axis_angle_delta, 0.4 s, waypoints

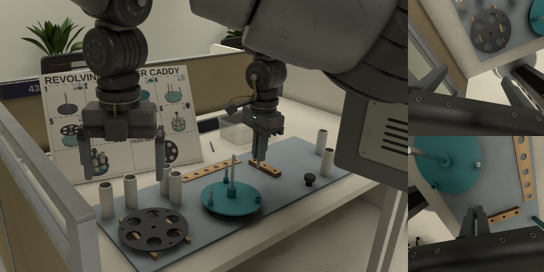R 450 -126 856, 0 -1 -100, 96 -29 0, 7. L 450 270 954, 0 0 -100, -71 -71 0, 110. Base. Camera -41 581 1268, 64 -66 -39, -71 -70 3

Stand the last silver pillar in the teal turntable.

right position: -5.9 7.2 -0.5; rotation: 0.03 0.00 -1.00 11.6; gripper: 0.0
left position: 0.0 0.0 0.0
base: 0.0 0.0 0.0
